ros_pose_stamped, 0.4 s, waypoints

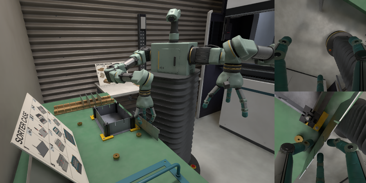R 443 45 59, 0 0 -100, -93 37 0, 38, tips 0 -27 146, 24 14 147, -23 13 146. L 350 401 201, 0 0 -100, 50 -86 0, 142, tips 0 82 147, 71 -41 147, -71 -41 147. Base. Camera 1041 464 472, -75 -58 -32, -61 79 -3
right_pose: {position: {x: 0.4434, y: 0.0453, z: 0.0595}, orientation: {x: -0.563, y: 0.826, z: -0.001, w: 0.001}}
right_gripper: {position: 0.0380}
right_thumb: {thumb_x: 0.0000, thumb_y: -0.0271, thumb_z: 0.1462}
right_index: {index_x: 0.0236, index_y: 0.0137, index_z: 0.1467}
right_middle: {middle_x: -0.0231, middle_y: 0.0134, middle_z: 0.1464}
left_pose: {position: {x: 0.3502, y: 0.4006, z: 0.2014}, orientation: {x: 0.965, y: 0.261, z: -0.001, w: 0.001}}
left_gripper: {position: 0.1421}
left_thumb: {thumb_x: 0.0000, thumb_y: 0.0820, thumb_z: 0.1466}
left_index: {index_x: 0.0711, index_y: -0.0410, index_z: 0.1465}
left_middle: {middle_x: -0.0711, middle_y: -0.0410, middle_z: 0.1465}
base: {forward: 0.0000, left: 0.0000, turn_left: 0.000}

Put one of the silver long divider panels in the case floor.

right_pose: {position: {x: 0.4436, y: 0.0451, z: 0.0599}, orientation: {x: -0.563, y: 0.826, z: -0.001, w: 0.001}}
right_gripper: {position: 0.0257}
right_thumb: {thumb_x: 0.0000, thumb_y: -0.0211, thumb_z: 0.1462}
right_index: {index_x: 0.0186, index_y: 0.0101, index_z: 0.1466}
right_middle: {middle_x: -0.0180, middle_y: 0.0108, middle_z: 0.1463}
